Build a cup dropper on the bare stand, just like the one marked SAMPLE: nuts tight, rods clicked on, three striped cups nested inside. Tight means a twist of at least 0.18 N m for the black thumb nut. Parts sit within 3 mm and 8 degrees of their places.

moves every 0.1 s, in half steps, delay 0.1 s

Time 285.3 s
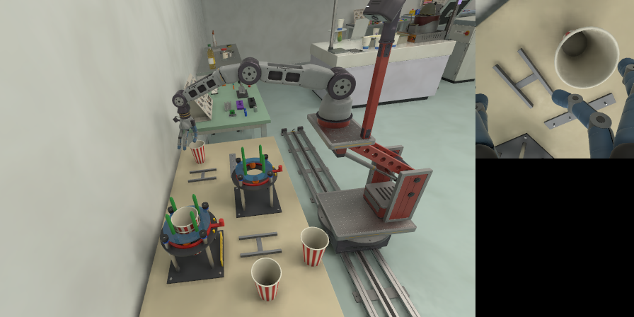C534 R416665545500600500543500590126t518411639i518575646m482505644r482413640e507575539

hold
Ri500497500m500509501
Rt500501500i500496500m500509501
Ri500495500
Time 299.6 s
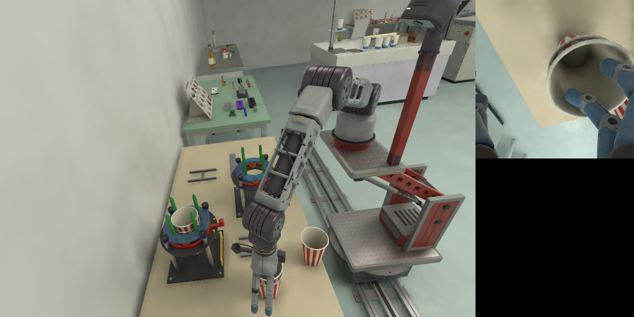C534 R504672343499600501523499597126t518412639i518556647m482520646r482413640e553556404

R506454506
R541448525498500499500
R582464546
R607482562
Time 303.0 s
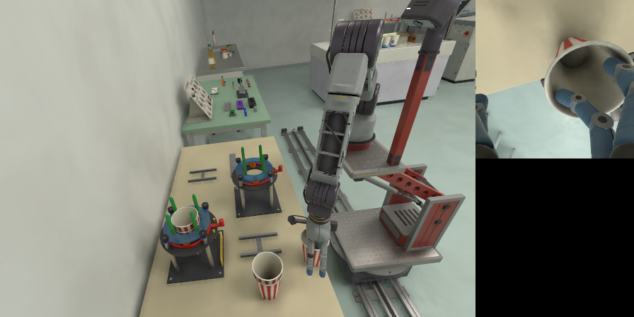C534 R547679370500600500523500597126t518412639i518560649m482507646r482413640e570533409

Ri500514496m500486493
Ri500516495
hold
R500498500
R498480499
R494454499
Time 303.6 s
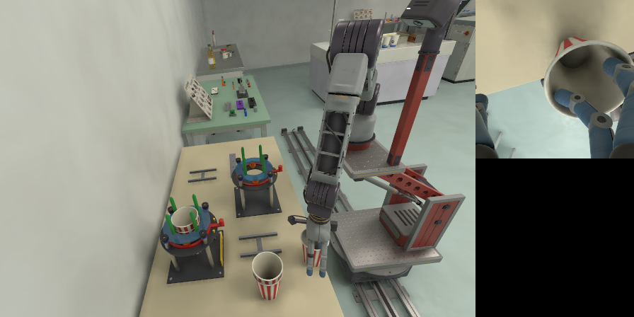C534 R547679370500600500523500597126t518411639i518560649m482507646r482413640e571532409

R476426498
R455410495
R438404493
R430406491
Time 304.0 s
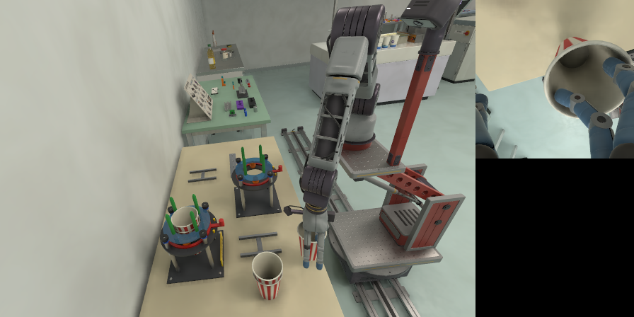C534 R540663370500600500523500597126t518411639i518560649m482507646r482413640e572523418

R425408491
R425410491
R421414490
R414422491
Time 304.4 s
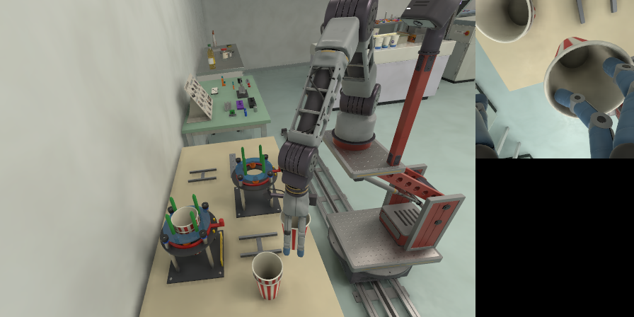C534 R525644368500600500523500597126t518411639i518560649m482507646r482413640e569519425

R401446489
R395470487
R404492488
R425502491
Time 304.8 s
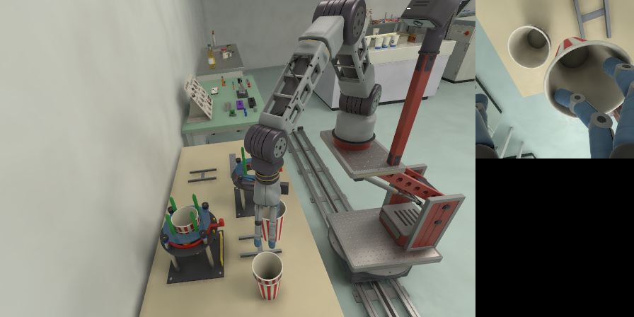C534 R504634366500600500523500597126t518411639i518560649m482507646r482413640e560525425

R454514493
R477520496
R494514499
hold
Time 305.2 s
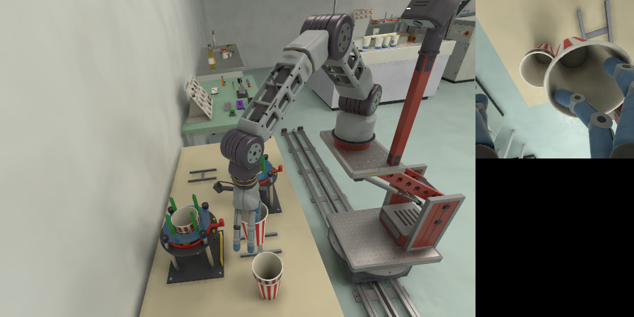C534 R496637364500600500523500597126t518411639i518560649m482507646r482413640e555530423

hold
hold
R513502468
R529502436
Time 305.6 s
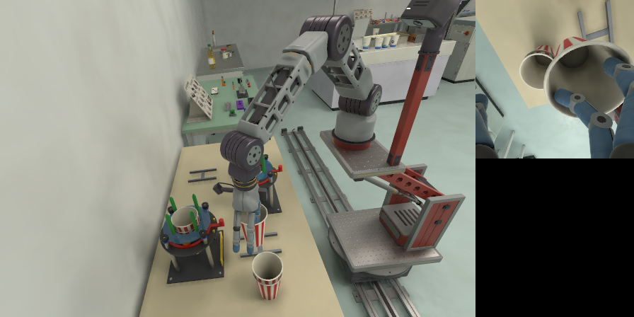C534 R496637364500600500523500597126t518411639i518560649m482507646r482413640e556530422

R538506416
R536512419500502500500
R527534435499508502500
R519558458499512502500
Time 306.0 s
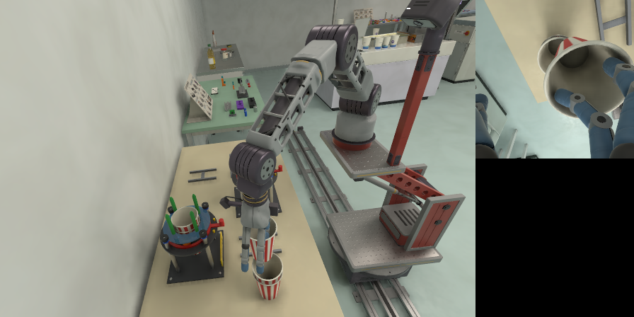C534 R503639348500600500524500597126t518411639i518560649m482507646r482413640e558538413

R511578472499508502500
R507586479
R499584502
R494572524
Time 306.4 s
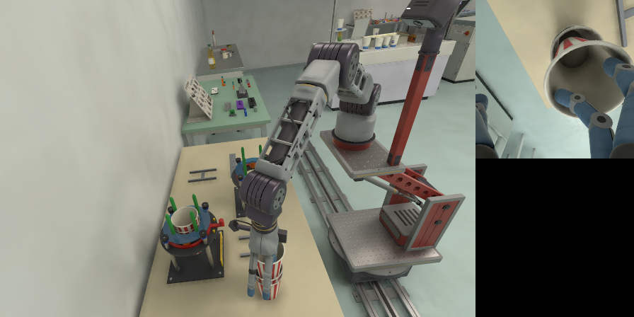C534 R505655342499600500529500596126t518411639i518560649m482507646r482413640e556547407

R497522510
R506480485
R502490492
R495524518
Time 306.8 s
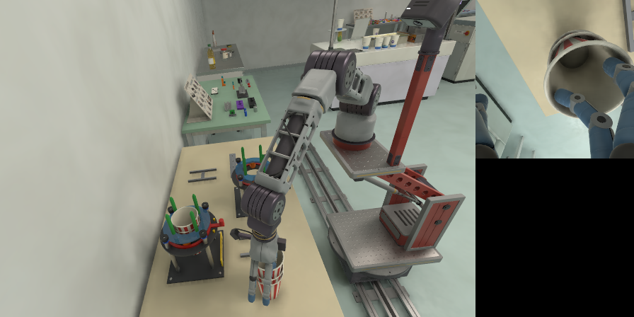C534 R505658343498600500528501596126t518411639i518560649m482507646r482413640e556547407

R496510507
R504476484
R502490492
R495524518
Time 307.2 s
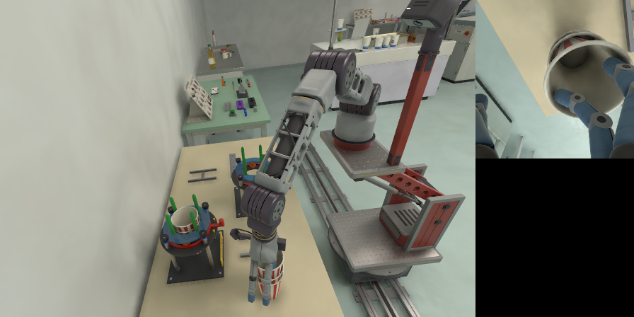C534 R505658343498600500528501596126t518411639i518560649m482507646r482413640e556547407

R498516508
R506486485
R506494485
R497524505
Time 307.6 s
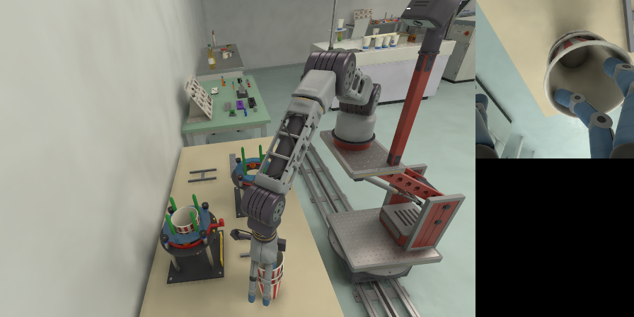C534 R505659343498600499528501596126t518411639i518560649m482507646r482413640e556548407

R496534511
R499522506
R500510500
Ri500508499m500497499
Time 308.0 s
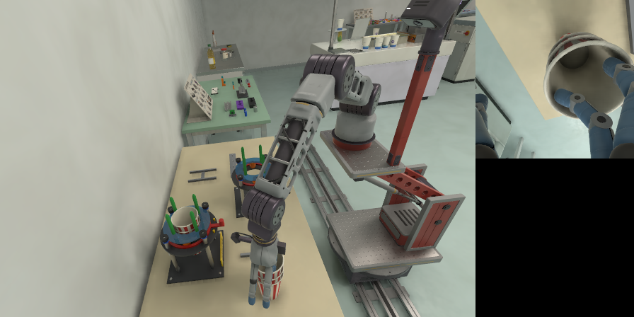C534 R504664344498600500528501596126t518411639i518560649m482507645r482413640e555550406

Ri500510498m500495498
Ri500512497m500493497
R502504501i500516495m500490495
R500494500m500488494
R499482497m500486493
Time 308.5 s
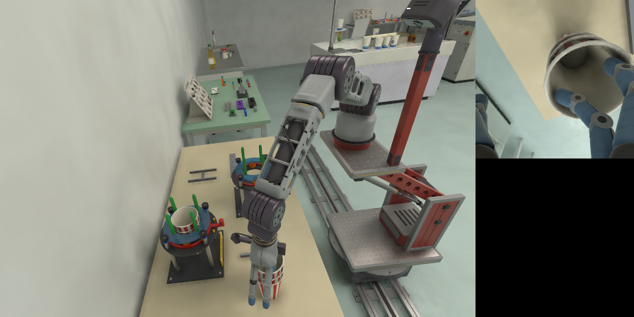C534 R504664344499600500528500596126t518411639i518560649m482507645r482413640e555550406

R501472489500500500500
R504474484
R500494504
R493510526
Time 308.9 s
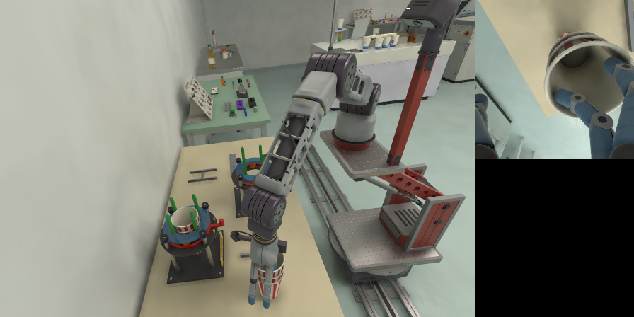C534 R504660342499600500528500596126t518411639i518560649m482507645r482413640e556549406

R497504510
R506490481
R502496492
R493510521
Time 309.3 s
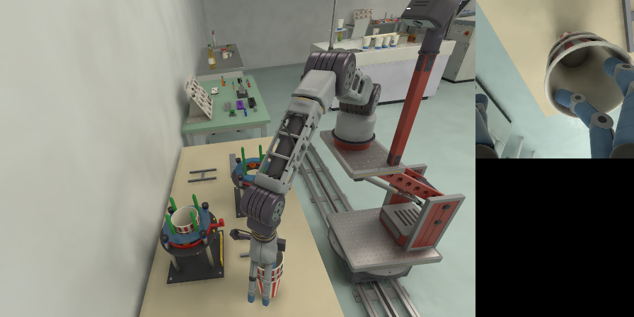C534 R505660342499600500528500596126t518411639i518560649m482507645r482413640e556548406

R497504510
R507488479
R506490481
R497502505
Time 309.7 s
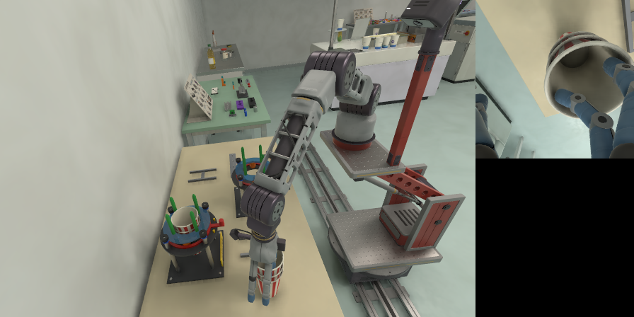C534 R504659342499600500528500596126t518411639i518560649m482507645r482413640e556549406

hold
R500502504
R502500501
hold
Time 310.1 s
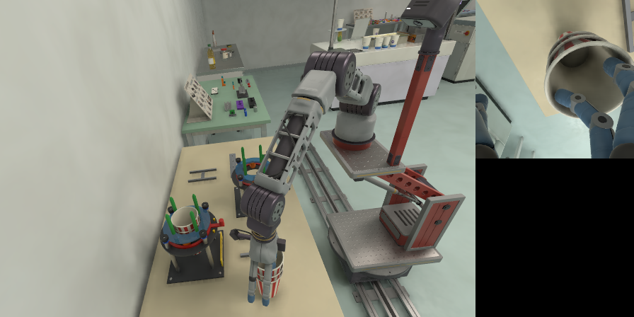C534 R504660344499600500528500596126t518411639i518560649m482507645r482413640e556548407

hold
hold
hold
R500510500
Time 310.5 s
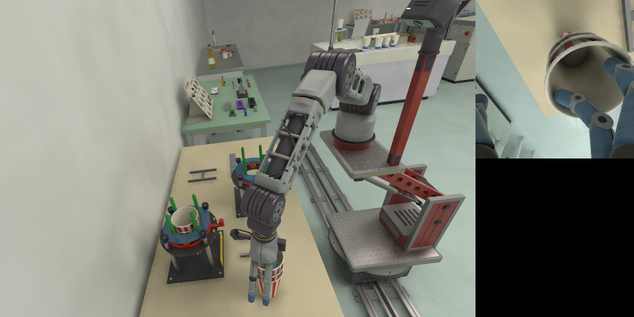C534 R504660344499600500528500596126t518411639i518560649m482507645r482413640e556548407

R500520500
R500522500
R500512500
R498506499
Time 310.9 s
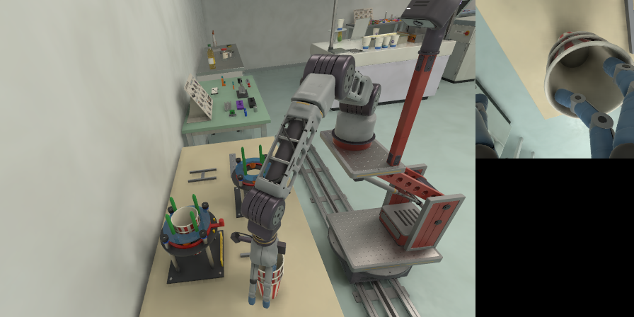C534 R504664344499600500528500596126t518411639i518560649m482507645r482413640e555550406

hold
hold
hold
Ri500504497m500506499
Ri500506496
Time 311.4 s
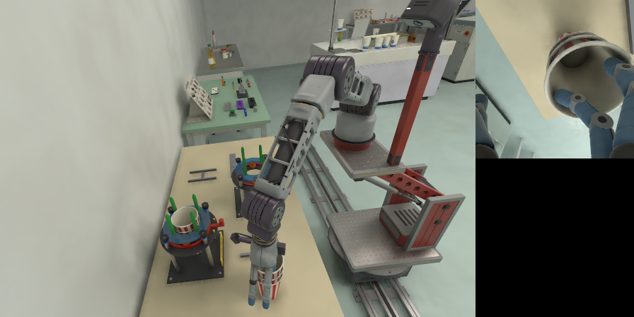C534 R504664344499600500528500596126t518411639i518560649m482508645r482413640e555550406

Rm500506499
Ri500504497m500506499
Ri500499498m500507499
Rm500509500
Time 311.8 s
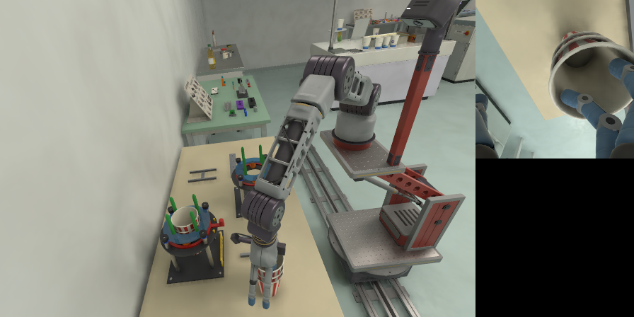C534 R504664344499600500528500596126t518411639i518564645m482516644r482413640e555550406

Rm500504502
Rt500501500m500501502
Rm500498502
hold
Rt500501500
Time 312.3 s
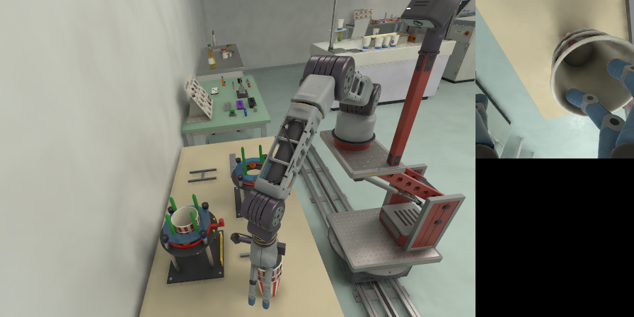C534 R504664344499600500528500596126t518412639i518563644m482520646r482413640e555550406

hold
R500498500t500510505i500499503m500527503r500519507
R500486500t500526508m500543501r500525507
R500472500499500497500t500523506i500499502
R500460500m500521497
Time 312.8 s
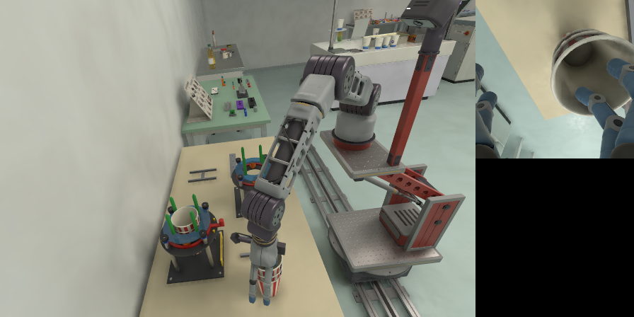C534 R504662344499600500528500596117t518430646i518562646m482549649r482432646e555549407

R500458504t500504500
R506468522
R511482538r500501500
R511494543
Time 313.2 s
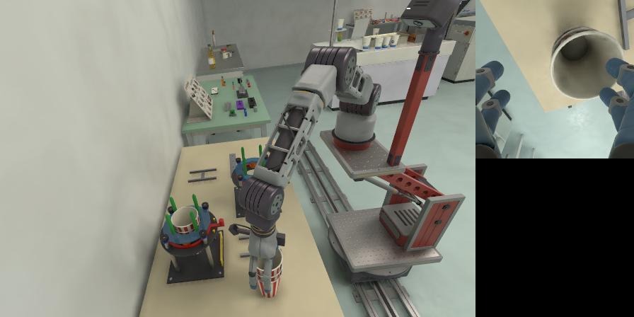C534 R505655347500600500528500596108t518438647i518562647m482562647r482437647e557542410

R508498534
R505500519
R503500506
hold
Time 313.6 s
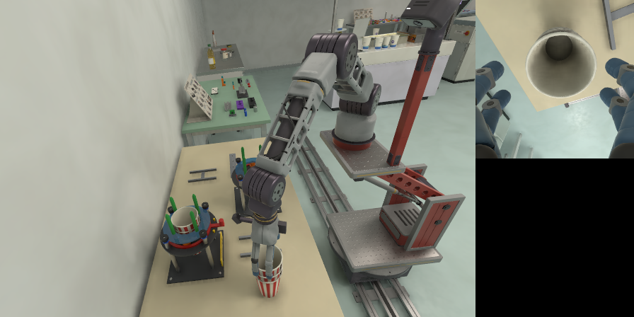C534 R506654353500600500528500596108t518438647i518562647m482562647r482438647e557539413

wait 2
R499508506t500503500i500496500m500497500r500503500
R499520513t500507500i500493500m500493500r500507500
R499534511t500510500i500490500m500490500r500510500
R500542504t500509500i500495500m500495500r500505500
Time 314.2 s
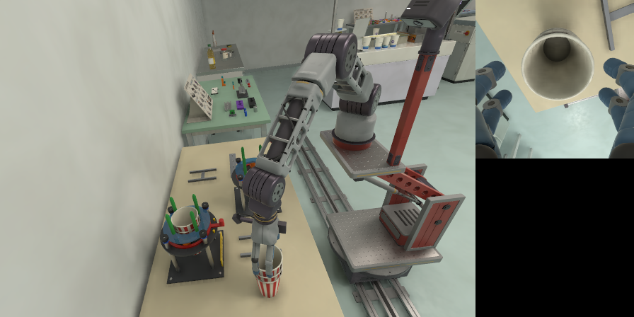C534 R506657354500600500528500596098t518443647i518557647m482558647r482442647e556540413

R500544500t500506500i500495500m500495500r500505500
R500538500t500496500i500495500m500496500r500505500
R500528500t500505501i500480500m500481500r500519500
R500516500t500498500i500498500m500498500r500502500
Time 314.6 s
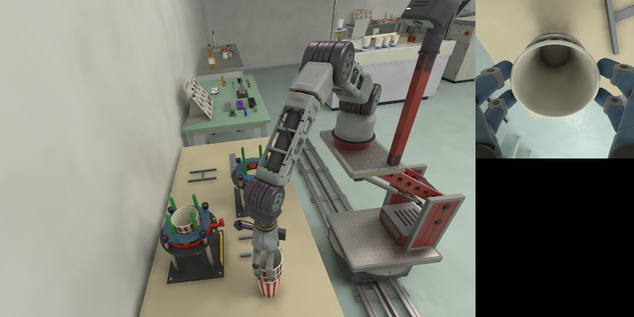C534 R506666354500600500528500596087t518447647i518550646m482551647r482450647e555544411

Rt500502500i500503500
Rt500500499i500506500
hold
hold
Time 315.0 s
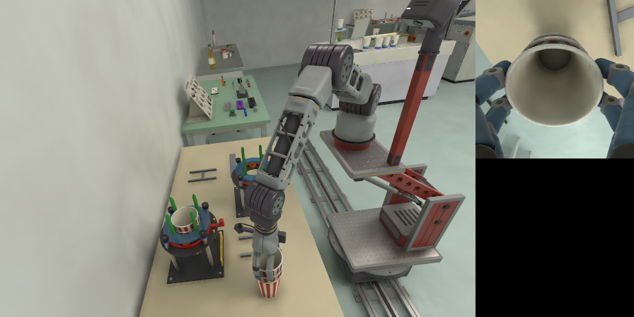C534 R506667354500600500528500596083t518450647i518549647m482549647r482451647e554544410

R500504500
R500508500
R500512500
R500510500
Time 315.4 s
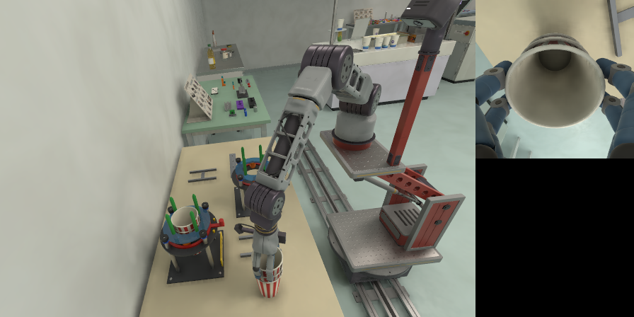C534 R506668354500600500528500596083t518450646i518549647m482549647r482451647e554545410

hold
R500502500
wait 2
Rt500502500m500496500r500504500
Rm500495500r500505500
Rt500503500i500499500m500499500r500501500
Rt500506500i500493500m500494500r500506500
Rt500508500i500489500m500491500r500509500
Ri500490500m500490500
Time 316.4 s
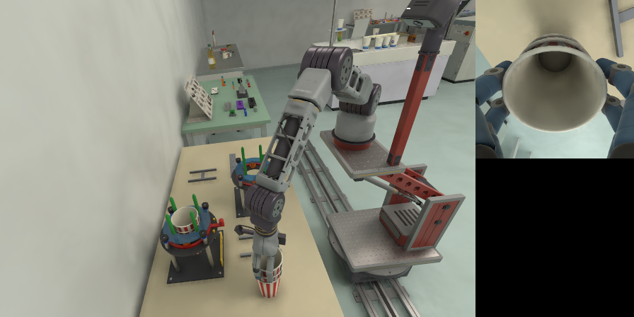C534 R506669354500600500528500596080t518453646i518548647m482548646r482453646e554546410

Ri500492500
hold
Rt500507500i500491500m500491500r500508500
Rt500508500i500489500m500490500r500510500
Rt500509500i500489500m500489500r500510500
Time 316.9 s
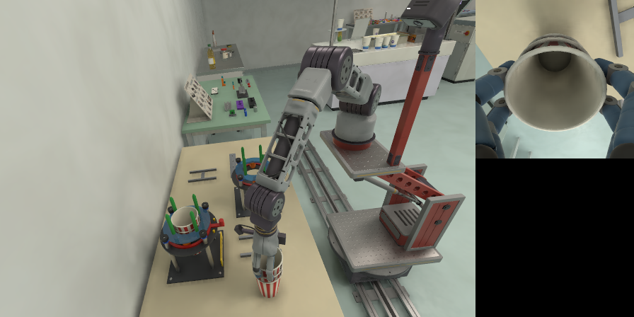C534 R506668354500600500528500596071t518457646i518544647m482544646r482457646e554545410

Rt500505500i500492500m500492500r500507500
Rt500502500i500496500m500495500r500504500
R499504502t500501500i500497500m500496500r500503500
R499500502i500498500m500497500r500502500
R500498500t500501500m500498500r500501500
R500494500t500499500i500499500
R500486500
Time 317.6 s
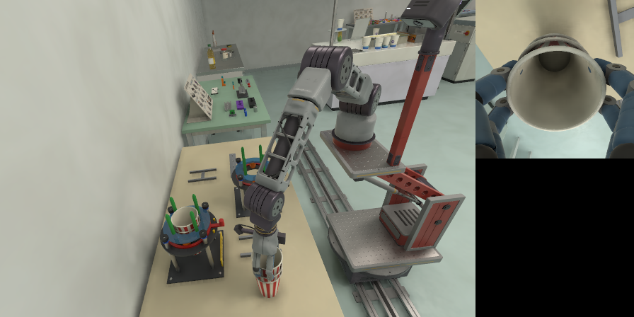C534 R506668354500600500528500596070t518458646i518544647m482544647r482457647e554545410

R500476500m500499500
R500466500t500501500r500501500
R500464500i500501500r500499500
R500478500
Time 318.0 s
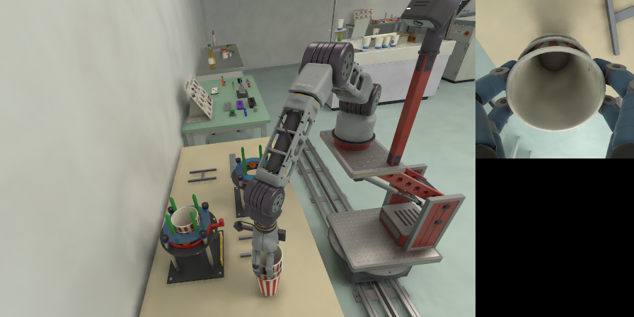C534 R506662354500600500528500596070t518458646i518544647m482544647r482457647e556542412

R500494500
hold
Ri500499500
R499502497500494500500
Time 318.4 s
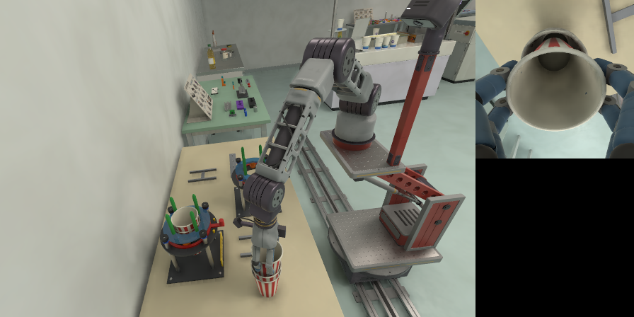C534 R506661354500600500528500596071t518458646i518545647m482544647r482457647e556541412

R498510495500482500500
R499520497500476500500
R501532507500484500500
R501530510500494500500
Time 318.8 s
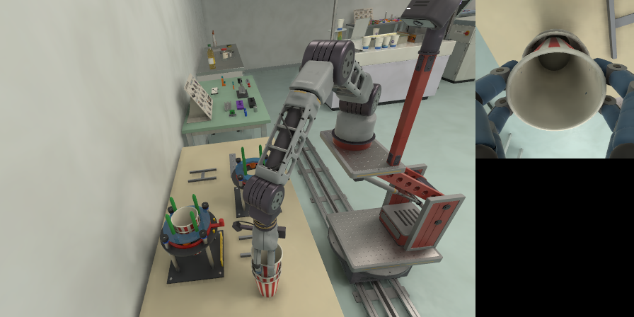C534 R506663354500600500517500599071t518458646i518545647m482544647r482457647e555543411

R501508498
R499492490
R500500500
R501514510
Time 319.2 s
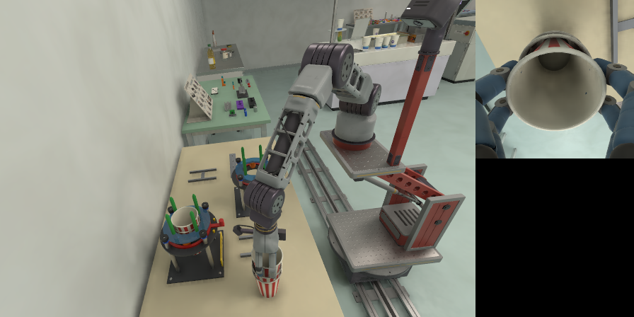C534 R506665354500600500516500599071t518458646i518545647m482544647r482457647e555544411

R502514505
R500508496
R498504495
hold
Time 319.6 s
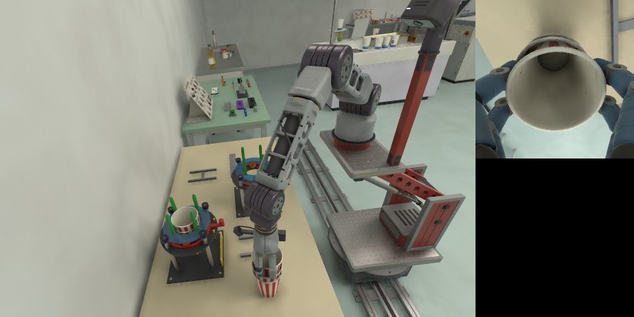C534 R506667354500600500516500599071t518458646i518544647m482544647r482457647e554545410

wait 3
Ri500499500m500499500
Rt500499500i500501500m500501500
Rr500499500
Rt500498500i500502500m500502500r500498500
Rt500498500i500502500m500502500r500497500
Rt500495500i500505500m500505500r500494500
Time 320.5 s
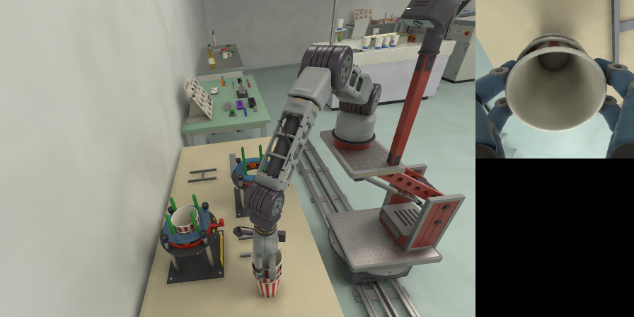C534 R506668354500600500516500599074t518456646i518546647m482545647r482456646e554545410

Rt500490500i500508500m500508500r500489500
Rt500488500i500510500m500510500r500485500
Rt500490500i500510500m500510500r500487500
Rt500495500i500506500m500506500r500495500
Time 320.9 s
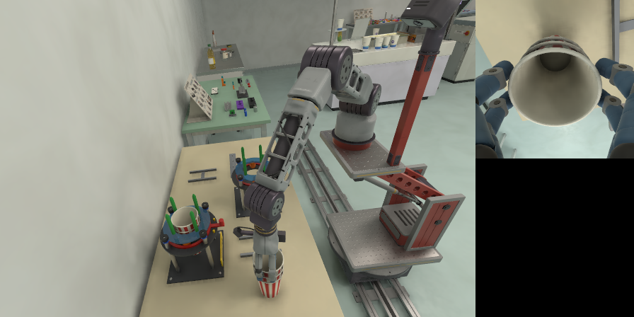C534 R506668354500600500516500599094t518445647i518555647m482554647r482444647e554545410

Ri500502500
Rr500502500
hold
hold
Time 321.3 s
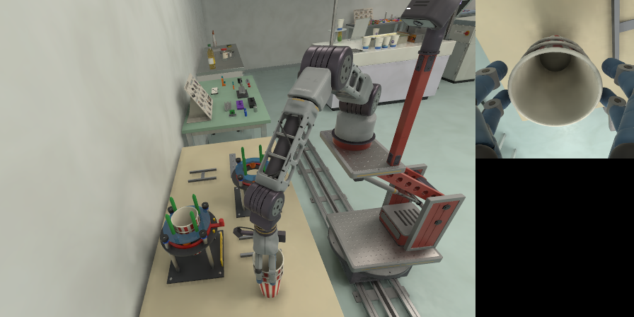C534 R506668354500600500516500599101t518442647i518558647m482558647r482442647e554545410

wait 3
R500484500
R500468500
R500452500
R501450498500498500500
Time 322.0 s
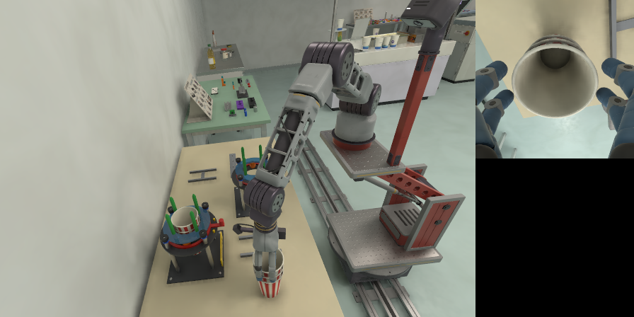C534 R506662354500600500516500599101t518442647i518558647m482558647r482442647e555542412

R505458482500488500500
R506476464500476500500
R509494455502470501500
R508504456500470500500
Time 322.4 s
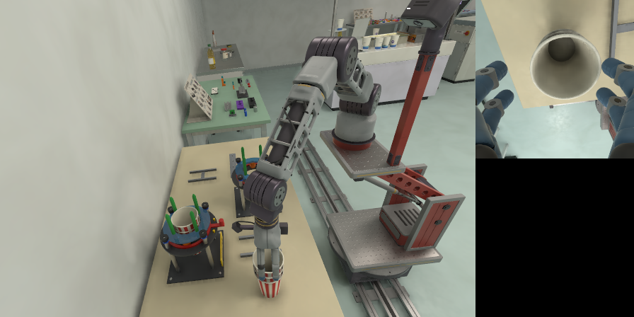C534 R507656348500600500502500600101t518442647i518558647m482558647r482442647e557542410

R505506471500482500500
hold
R501500498500498500500
hold
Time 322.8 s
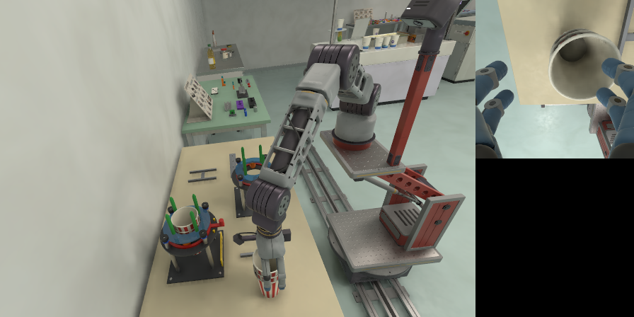C534 R508657345500600500494500600101t518442647i518558647m482558647r482442647e558544408

hold
Rt500494501i500498500m500492500r500495501
Rt500495500m500484501r500493499
Rt500492499m500484501r500490498
Rt500492499m500485500r500490498
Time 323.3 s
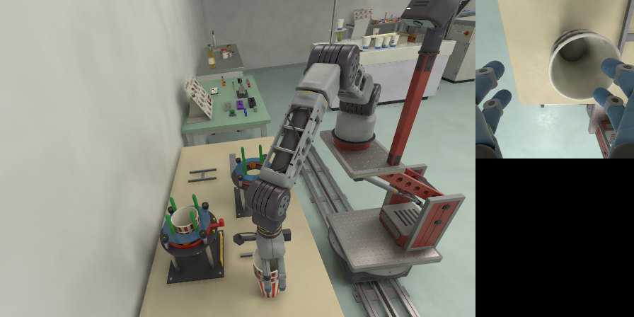C534 R508657345500600500493500600104t518437647i518557647m482548647r482437647e557544408

Rt500493499m500486500
Rt500494499m500487500r500494499
Rt500493499m500488500r500494499
Rt500494498m500488499r500494498
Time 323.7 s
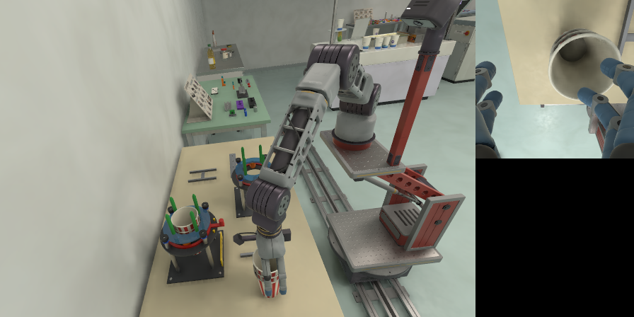C534 R508657345500600500493500600113t518428646i518557647m482531648r482427645e557544408

Rt500493498m500490499r500494498
Rt500493497r500494498
hold
Rt500495498r500495499
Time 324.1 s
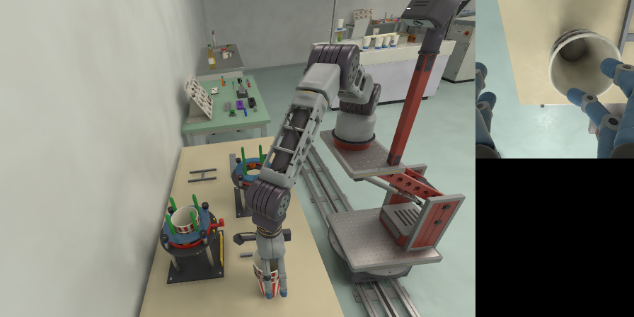C534 R508657345500600500493500600122t518419643i518557647m482520647r482419643e557544408

R500502500t500496498r500495498
R497518501t500496498r500496498
R497536501t500496498
R497542501
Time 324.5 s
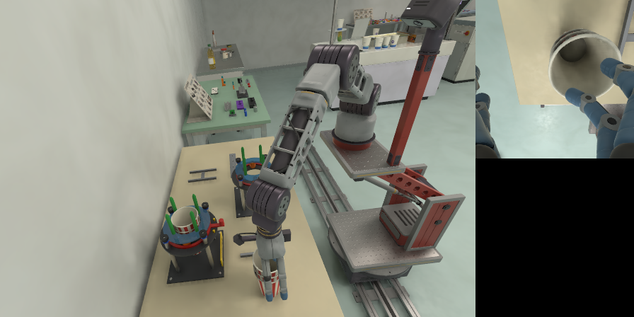C534 R507660345500600500493500600126t518413640i518557647m482520647r482414641e557546407

R500532500t500498499
R500518500
hold
hold
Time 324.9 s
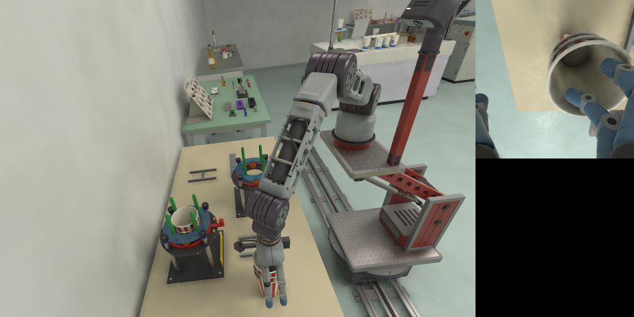C534 R507665345500600500493500600126t518411639i518557647m482520647r482413640e556549406

hold
Rt500501500i500503501m500490499
hold
Ri500504501m500490499
Ri500505500m500491498
